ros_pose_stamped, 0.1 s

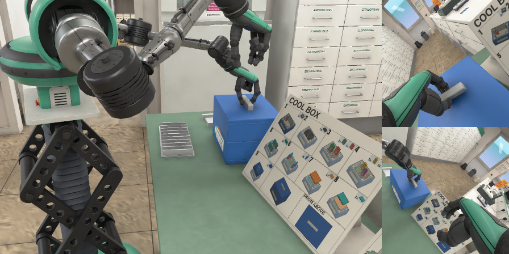R 401 -341 414, 0 0 -100, 98 20 0, 36, tips 15 21 124, 24 73 126, 6 72 125, -10 41 66, -22 39 60. L 596 -68 186, 1 -2 -100, -96 27 -2, 16, tips 15 -32 124, 23 -62 126, 6 -63 125, -10 -43 56, -22 -42 51. Base. Camera -87 -1085 630, 38 83 -41, 91 -41 1
right_pose: {position: {x: 0.4010, y: -0.3410, z: 0.4136}, orientation: {x: 0.634, y: 0.773, z: 0.002, w: 0.001}}
right_gripper: {position: 0.0361}
right_thumb: {thumb_x: 0.0151, thumb_y: 0.0214, thumb_z: 0.1242}
right_index: {index_x: 0.0240, index_y: 0.0727, index_z: 0.1258}
right_middle: {middle_x: 0.0062, middle_y: 0.0724, middle_z: 0.1254}
right_ring: {ring_x: -0.0097, ring_y: 0.0405, ring_z: 0.0657}
right_little: {little_x: -0.0216, little_y: 0.0387, little_z: 0.0599}
left_pose: {position: {x: 0.5958, y: -0.0680, z: 0.1863}, orientation: {x: 0.604, y: -0.797, z: 0.011, w: 0.001}}
left_gripper: {position: 0.0158}
left_thumb: {thumb_x: 0.0147, thumb_y: -0.0317, thumb_z: 0.1241}
left_index: {index_x: 0.0235, index_y: -0.0622, index_z: 0.1259}
left_middle: {middle_x: 0.0060, middle_y: -0.0627, middle_z: 0.1253}
left_ring: {ring_x: -0.0104, ring_y: -0.0431, ring_z: 0.0561}
left_little: {little_x: -0.0220, little_y: -0.0416, little_z: 0.0512}
base: {forward: 0.0000, left: 0.0000, turn_left: 0.000}

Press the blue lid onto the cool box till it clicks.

right_pose: {position: {x: 0.4001, y: -0.3410, z: 0.4136}, orientation: {x: 0.634, y: 0.773, z: 0.002, w: 0.002}}
right_thumb: {thumb_x: 0.0153, thumb_y: 0.0215, thumb_z: 0.1242}
right_middle: {middle_x: 0.0067, middle_y: 0.0727, middle_z: 0.1253}
right_ring: {ring_x: -0.0097, ring_y: 0.0405, ring_z: 0.0652}
right_little: {little_x: -0.0215, little_y: 0.0387, little_z: 0.0600}
left_pose: {position: {x: 0.5946, y: -0.0680, z: 0.1879}, orientation: {x: 0.603, y: -0.797, z: 0.011, w: 0.001}}
left_gripper: {position: 0.0179}
left_thumb: {thumb_x: 0.0147, thumb_y: -0.0306, thumb_z: 0.1241}
left_index: {index_x: 0.0235, index_y: -0.0642, index_z: 0.1259}
left_middle: {middle_x: 0.0060, middle_y: -0.0647, middle_z: 0.1253}
left_ring: {ring_x: -0.0108, ring_y: -0.0426, ring_z: 0.0556}
left_little: {little_x: -0.0213, little_y: -0.0407, little_z: 0.0520}
base: {forward: 0.0001, left: 0.0001, turn_left: 0.000}
